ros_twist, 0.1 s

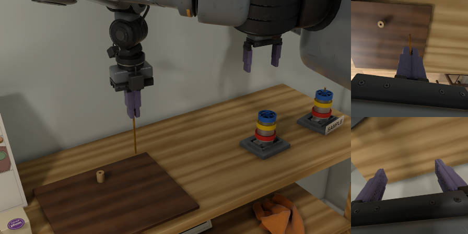R 619 -170 990, 0 0 -100, 0 100 0, 94. L 450 321 1016, 0 1 -100, -1 -100 -1, 4. Base. Camera -509 631 1549, 80 -35 -48, -41 -91 -1

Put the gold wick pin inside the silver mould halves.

right_twist: {linear: {x: 0.000, y: 0.000, z: 0.000}, angular: {x: 0.00, y: 0.00, z: 0.00}}
right_gripper: {position: 0.094}
left_twist: {linear: {x: -0.016, y: -0.226, z: 0.040}, angular: {x: 0.00, y: 0.00, z: 0.00}}
left_gripper: {position: 0.000}
cmd_vel: {linear: {x: 0.000, y: 0.000}, angular: {z: 0.00}}
